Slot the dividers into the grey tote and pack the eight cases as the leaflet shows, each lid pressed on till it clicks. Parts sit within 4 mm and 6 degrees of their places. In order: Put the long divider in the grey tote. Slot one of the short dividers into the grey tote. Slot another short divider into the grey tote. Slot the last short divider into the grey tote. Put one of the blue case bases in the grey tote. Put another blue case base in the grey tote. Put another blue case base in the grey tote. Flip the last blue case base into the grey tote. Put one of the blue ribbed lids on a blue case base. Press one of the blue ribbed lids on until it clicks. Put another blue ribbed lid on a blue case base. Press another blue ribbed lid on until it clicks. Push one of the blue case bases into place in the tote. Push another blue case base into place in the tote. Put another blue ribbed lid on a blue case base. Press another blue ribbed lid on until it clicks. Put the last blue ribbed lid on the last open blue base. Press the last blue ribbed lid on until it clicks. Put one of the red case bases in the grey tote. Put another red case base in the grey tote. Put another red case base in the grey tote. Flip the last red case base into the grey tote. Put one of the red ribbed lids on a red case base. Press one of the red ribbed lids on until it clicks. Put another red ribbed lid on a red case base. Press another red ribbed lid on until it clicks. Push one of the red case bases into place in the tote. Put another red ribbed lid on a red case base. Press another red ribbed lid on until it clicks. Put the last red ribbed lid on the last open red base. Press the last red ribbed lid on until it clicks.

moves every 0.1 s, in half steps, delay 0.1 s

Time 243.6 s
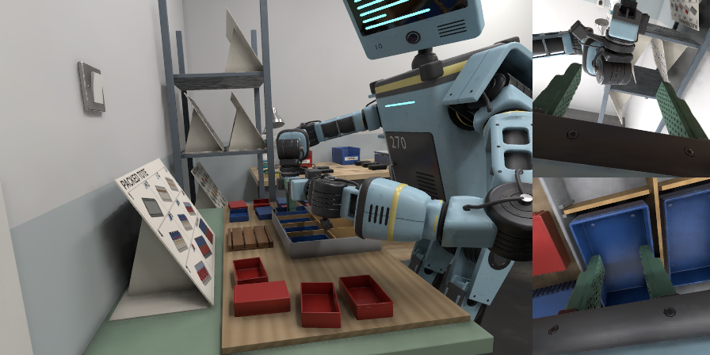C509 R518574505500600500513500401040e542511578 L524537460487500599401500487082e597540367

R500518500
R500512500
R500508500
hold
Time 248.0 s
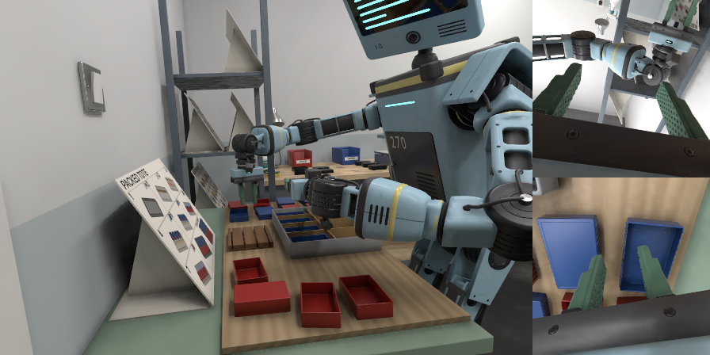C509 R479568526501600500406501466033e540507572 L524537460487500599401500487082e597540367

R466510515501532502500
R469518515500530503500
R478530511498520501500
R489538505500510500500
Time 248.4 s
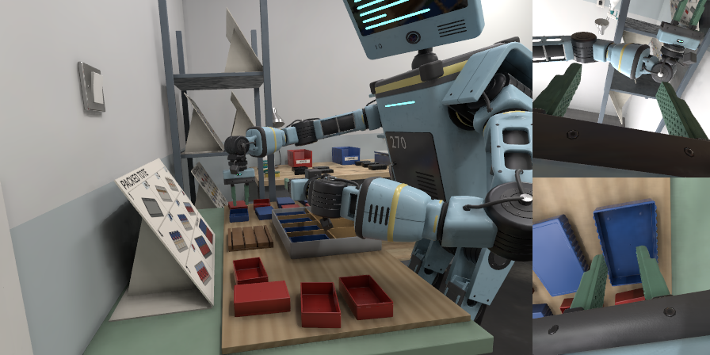C509 R473570529500600500401500487033e539508568 L524537460487500599401500487082e597540367

R496538501501502502504
R498532501
R500524500500500500497
R498516501
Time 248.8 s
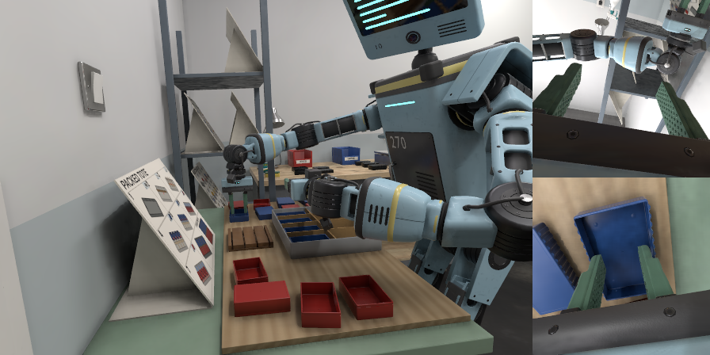C509 R472578530500600500400500491037e539512564 L524537460487500599401500487082e597540367

hold
hold
hold
hold
hold
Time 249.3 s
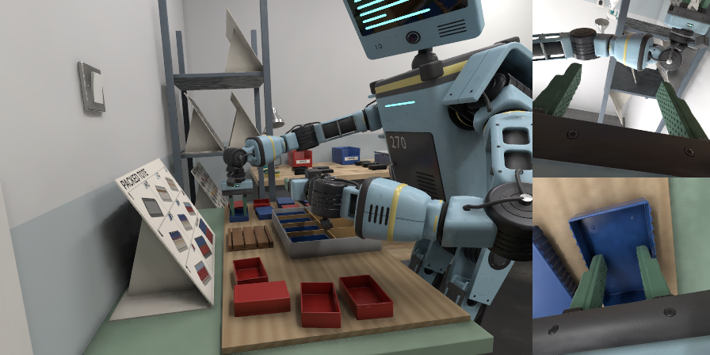C509 R472580530500600500400500491034e539512564 L524537460487500599401500487082e597540367

R500500500500500500515
hold
hold
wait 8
R500492500
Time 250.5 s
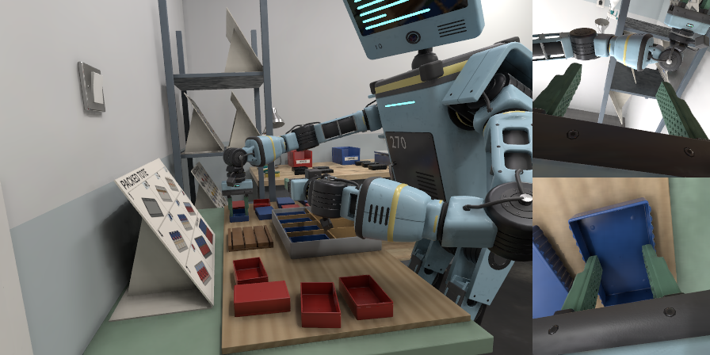C509 R472580530500600500400500491045e539512564 L524537460487500599401500487082e597540367

R500482500
R499466498
R500456497
R502450496497500500500
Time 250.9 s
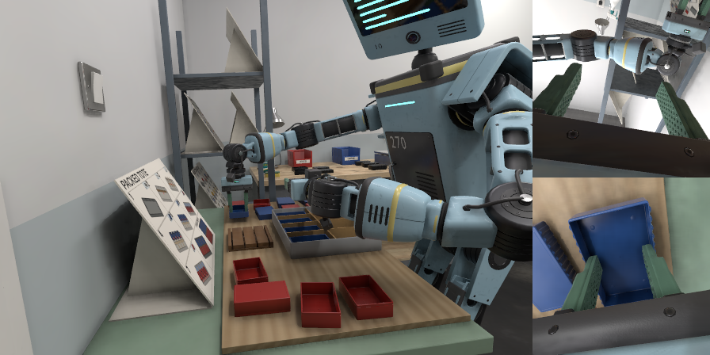C509 R471574529500600500400500491045e539510565 L524537460487500599401500487082e597540367

R509452491494500499500
R519456479484500499500
R531464468473500497500
R537474459468498494500
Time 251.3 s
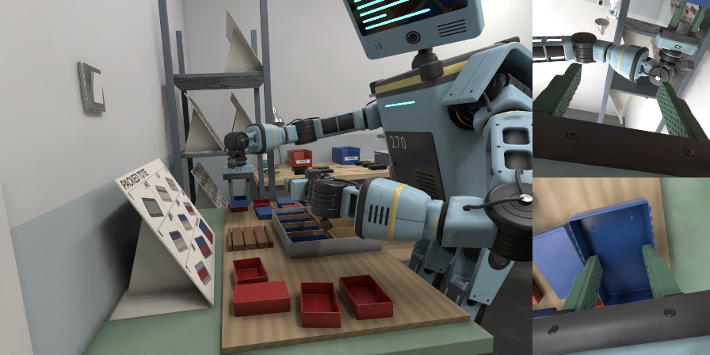C509 R474564526500600491400500491045e539507570 L524537460487500599401500487082e597540367

R539482455466498495500
R537484453465500496500
R539484455465500496500
R540482453466500495500
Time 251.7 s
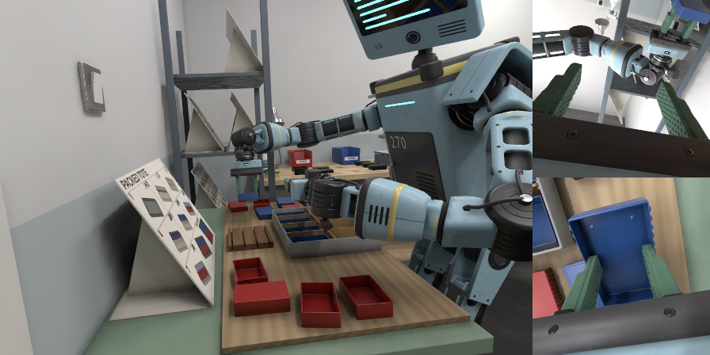C509 R483560516504594466400500490045e542510579 L524537460487500599401500487082e597540367

R541480455466500495500
R540480453465498496500
R539480455465498496500
R539480455466500495500
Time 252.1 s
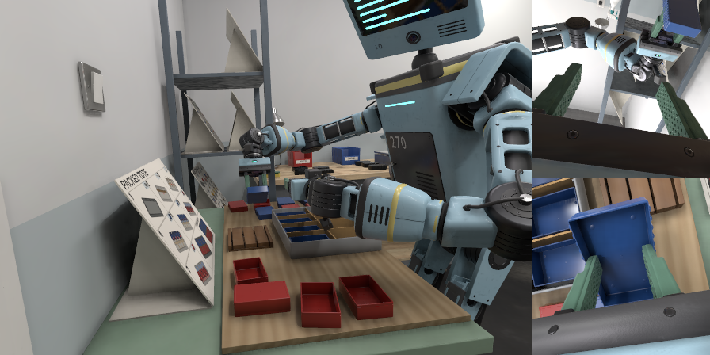C509 R491556506507582444401500489045e546516585 L524537460487500599401500487082e597540367

R538478457466500495500
R538478457465498496500
R538478457465498496500
R540478456466500495500 L500500503
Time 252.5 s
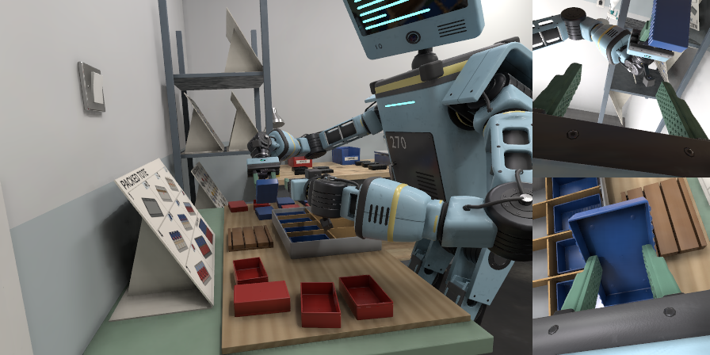C509 R500551496509565425401501488045e551523588 L524537460487500599401500487082e597540367

R541476455468500496500 L500500507
R541476455465498496500e521534505 L499500513
R538478457465498496500e522536499 L499500516
R537478459466500495500 L497500517
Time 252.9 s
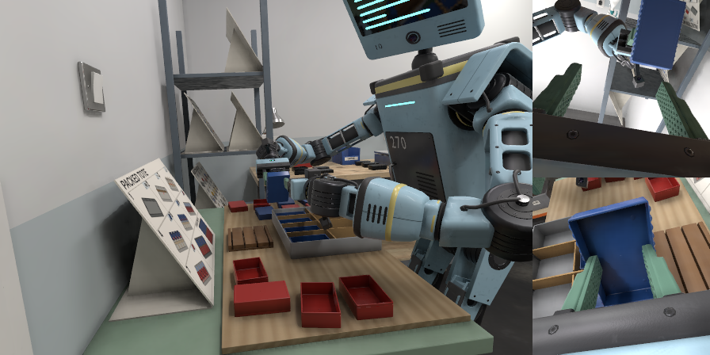C509 R509546487511544411401501488045e555530590 L524537462487500599401500487082e597541367

R537476459466500495500 L496500518
R538478460465500496500 L496502515
R539478462466500498500 L497500512
R536478464470498497500 L500498510
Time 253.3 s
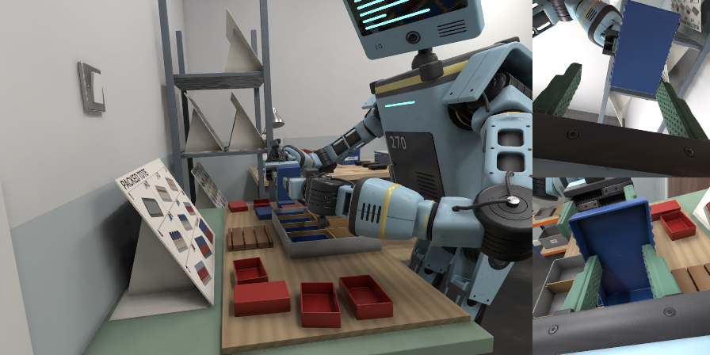C509 R517541478512519403401500487045e561540587 L523537466487500599401500487082e595542369

R530480470473498497500 L500500507
R522486479479500498500 L500500503
R515492487486500498500
R505494494
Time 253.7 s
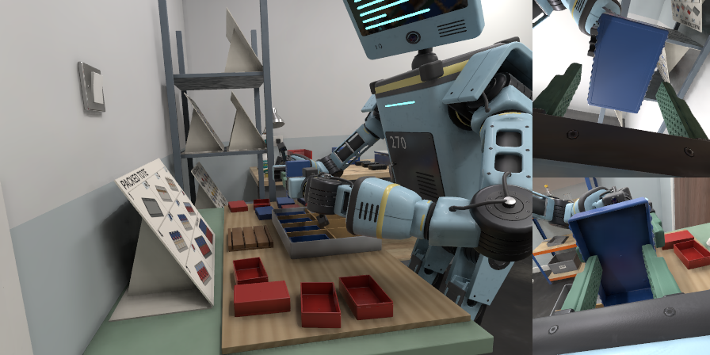C509 R522537472513501401401500487045e566548583 L523537467487500599401500487082e594542370

hold
hold
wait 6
L500500503
L501498504
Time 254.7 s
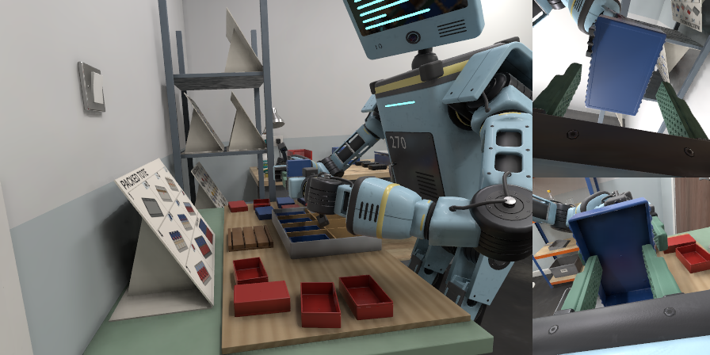C509 R523537471513500401401500487045e567549582 L523537467487500599401500487082e594542370

L501498509
L500500510
L498502511
L497500510
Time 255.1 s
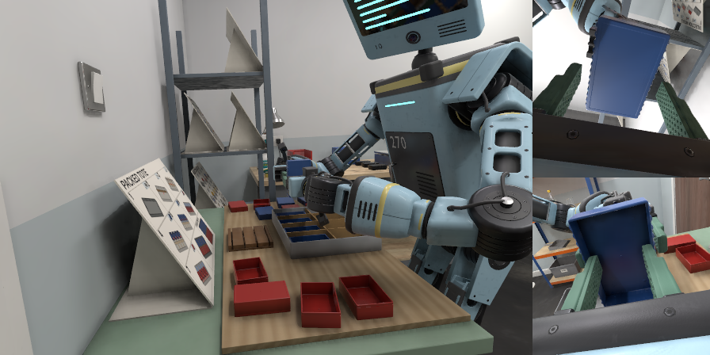C509 R523537471513500401401500487045e567549582 L523537469487500599401500487082e594542370

L499500508
hold
hold
hold
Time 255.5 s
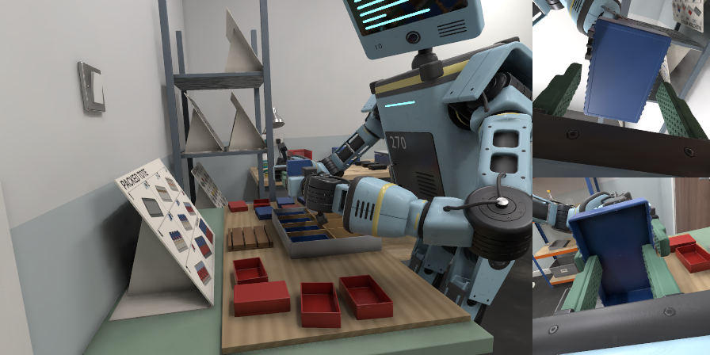C509 R523537471513500401401500487045e567549582 L523537470487500599401500487082e593542371

L500500500500500500480
hold
hold
hold
hold
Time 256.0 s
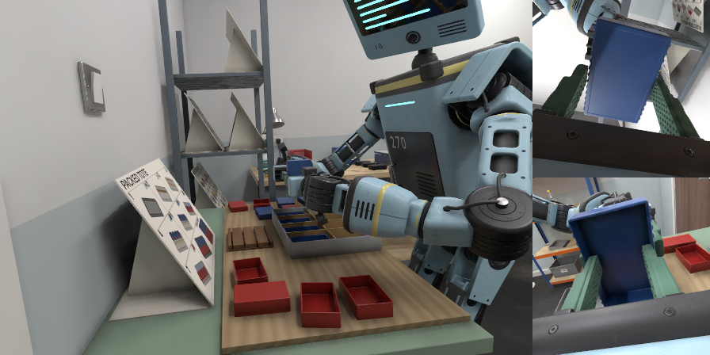C509 R523537471513500401401500487045e567549582 L523537470487500599401500487069e593542371

L500500500500500500492
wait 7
R500500500500500500490
hold
R500500500500500500494
hold
hold
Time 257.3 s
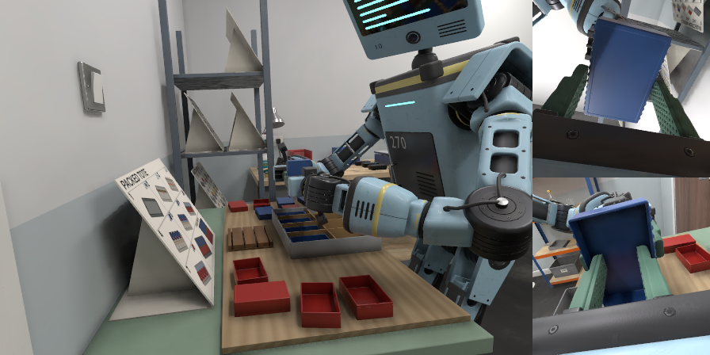C509 R523537471513500401401500487034e567549582 L523537470487500599401500487069e593542371

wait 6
R500500507
R497502517 L500500497
R494502529 L504500485498502501500
R493502538503500500503 L506502474497504502500
R490508544513500501500 L506506474490508507500
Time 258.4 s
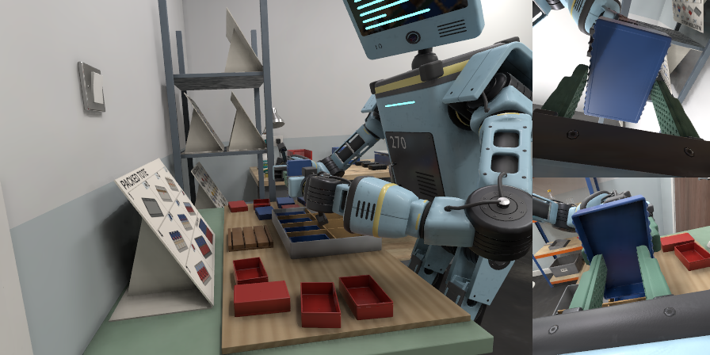C509 R522537475513500401401500487034e568549584 L523537469488500599401500488069e593542371

R485516548522500504505 L505510479482514513500
R482518543528498504500 L505510486479518515500
R482520536531498505504 L504512492477520516500
R480524534534498505500 L506514491477522516500
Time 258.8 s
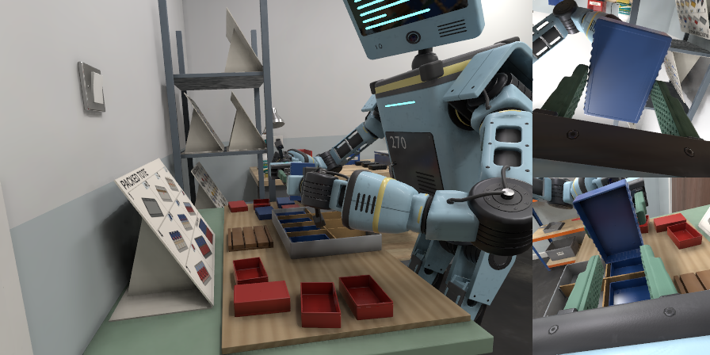C509 R519540485513515402401500487041e566543592 L524539464496511599400491497069e591538369

R482526536534498505504 L506514491477520516500
R482524536534500505500 L506512491477520516500
R482524536534500505504 L504512492476520518500
R481524539532498506500 L504512492477520516500
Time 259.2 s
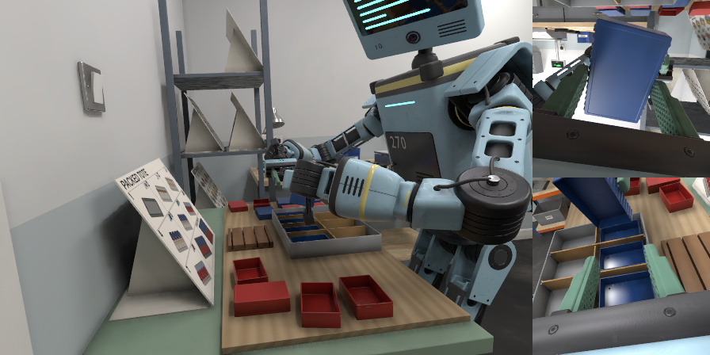C509 R515545492513539409401500486049e562534596 L525542462509528596404479516069e586533369

R481524539532498506504 L506512491477520516500
R481524539534500505500 L505512489477520516500
R481522539535500507504 L505512489477520516500
R482522540534498505500 L503514490479520518500
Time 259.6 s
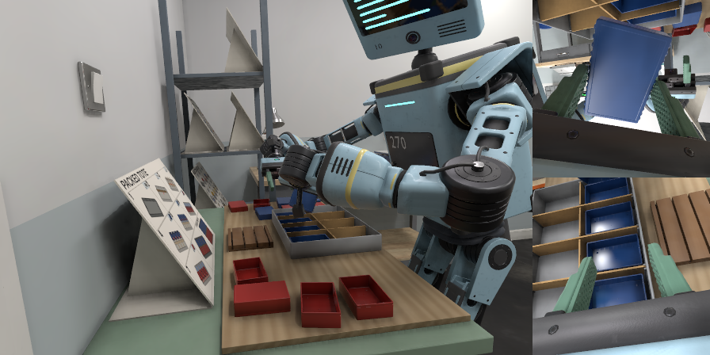C509 R511551502511563423401499485061e558525598 L526545460519547586412470536069e579527371

R481522541534498505504 L502512489477520519500
R481522541534500505500 L501512487476520518500
R481520539534500505504 L501512487477520516500
R483520537534498505500 L502512489477520516500
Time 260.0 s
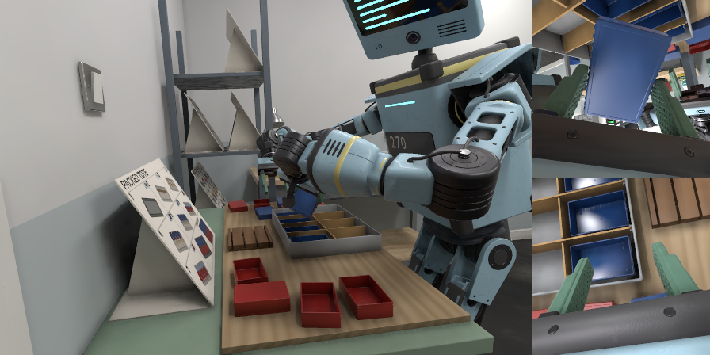C509 R507555510509579439401499484065e556520598 L527547458524562575422467553069e576524372

R481520539532498506504 L502512489477520516500
R481518541532500506500 L502512489477520516500
R482516543534500505504 L501512487477520516500
R482514540534500505500 L499510486477518516500
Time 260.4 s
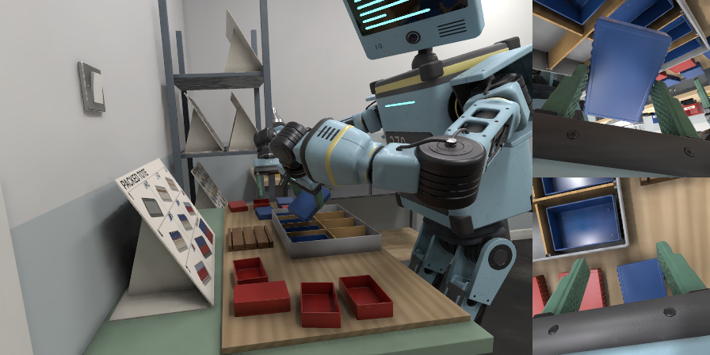C509 R503560518506592460401499483073e552516596 L527550455525577559435468569069e572520374

R481516539534498505504 L499510486479518518500
R479518540534498505500 L499510488479520518500
R481522539532500506500 L499510488477520516500
R485530531526500506500 L499510488476520518500
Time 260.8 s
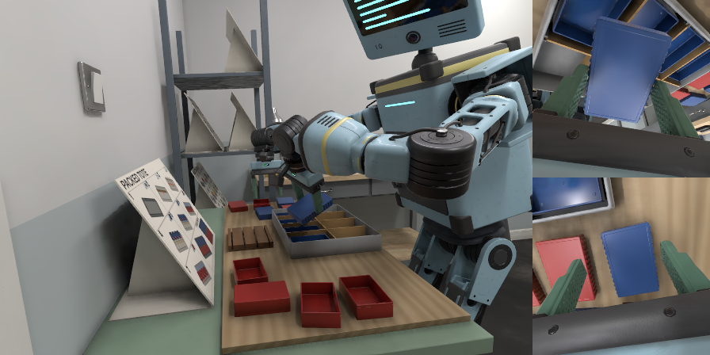C509 R498564528502599488402500482081e549512592 L527552452521590539453474584069e568515376

R489536523520500503500 L499510486477520516500
R495536514511500502500 L499508486477520516500
R498534504504500502505 L498508487477520516500
R500526500 L497508490477520516500
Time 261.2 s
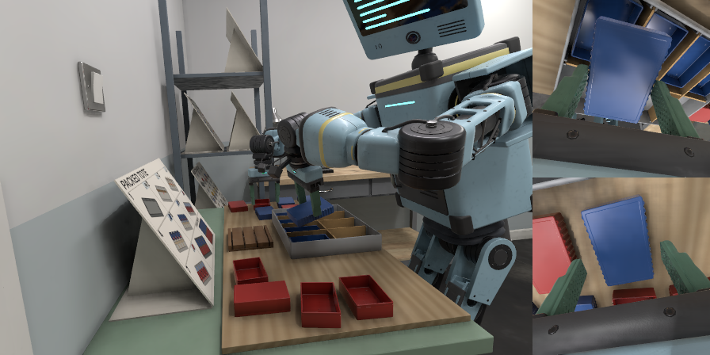C509 R496570533500600500402500482081e548513590 L527554449514596523467483593069e566513377

R500518500 L498510487477520516500
R498508501500500500497 L497516485479518515500
L498528487481516514500
L499534491489510508500
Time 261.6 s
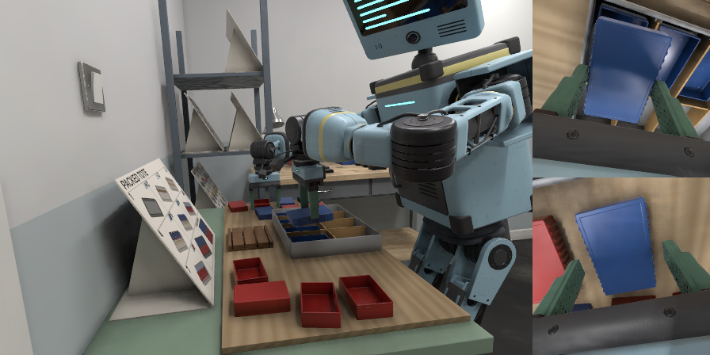C509 R496575533500600500402500482083e548515589 L526558446503600503484498599069e564511379

L499538496
L500534497498500501500
L500528497
L500520500501500502500
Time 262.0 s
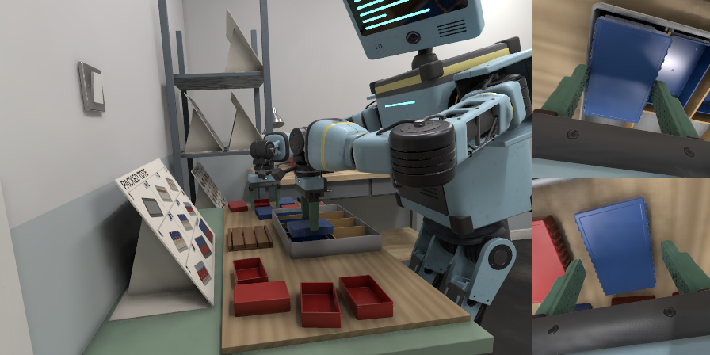C509 R496575533500600500402500482083e548515589 L526565445500600499487501599069e565513379

L500518500
L500512500
L500508500
hold
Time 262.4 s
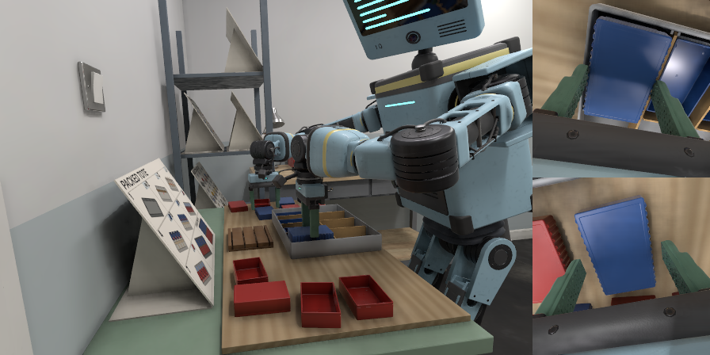C509 R496575533500600500402500482083e548515589 L526569445499600499487500599069e566515379

hold
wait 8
L498502501
L498504501
L500506500
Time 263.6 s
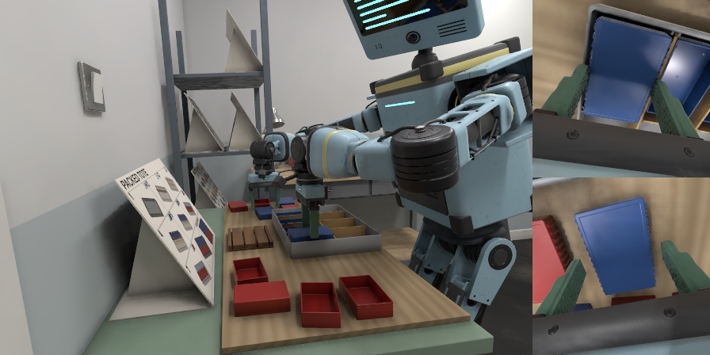C509 R496575533500600500402500482083e548515589 L526569445499600500487500599069e566515379

L500506500
L500506500
L500508500
hold
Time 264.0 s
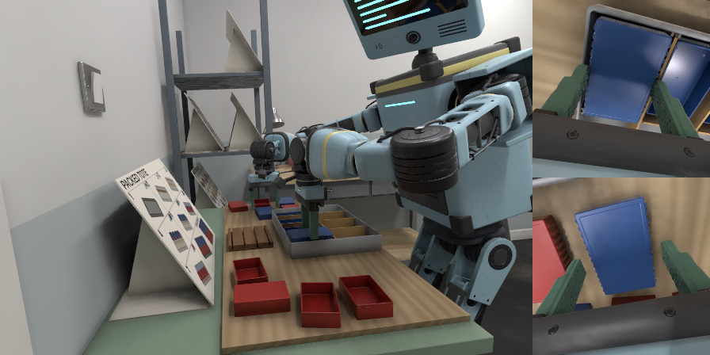C509 R496575533500600500402500482083e548515589 L526570445500600500487500599069e566516379

L503506500
hold
hold
hold
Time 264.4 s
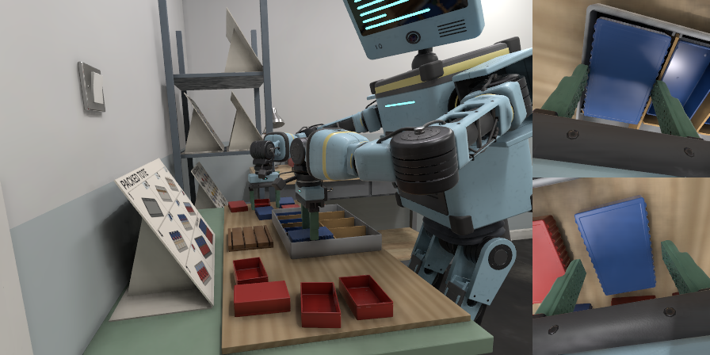C509 R496575533500600500402500482083e548515589 L526570445500600500487500599069e566516379

hold
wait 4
L500504500500500500514
L500504500500500500507
hold
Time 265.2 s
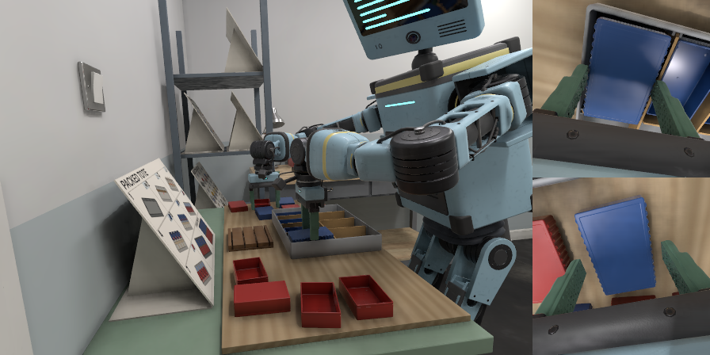C509 R496575533500600500402500482083e548515589 L526570445500600500487500599076e566516379

hold
hold
hold
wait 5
L500500500500500500491
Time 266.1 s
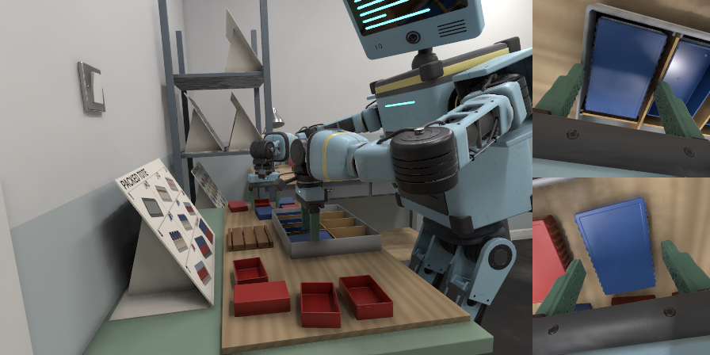C509 R496575533500600500402500482083e548515589 L526571445500600500487500599076e566516379

hold
hold
hold
L500500500500500500481
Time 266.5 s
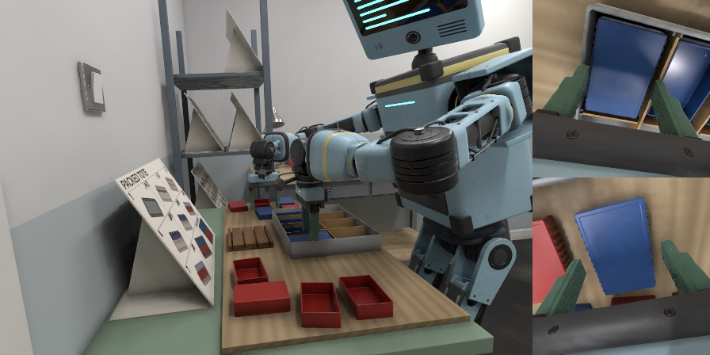C509 R496575533500600500402500482083e548515589 L526571445500600500487500599067e566516379

L499498498
hold
hold
L500500500500500500488
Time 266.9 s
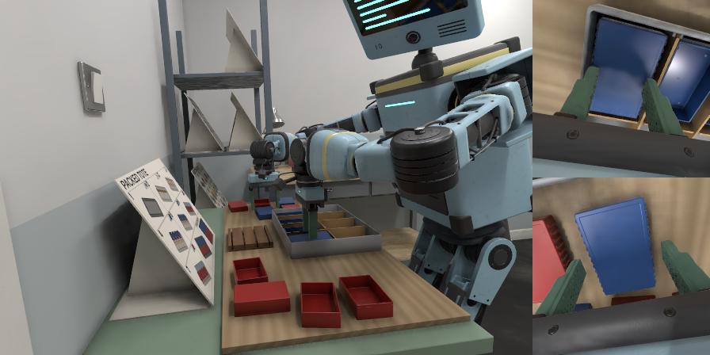C509 R496575533500600500402500482083e548515589 L526570445500600500487500599048e566516379

L500502500
L498506501
L498510501
L498512501
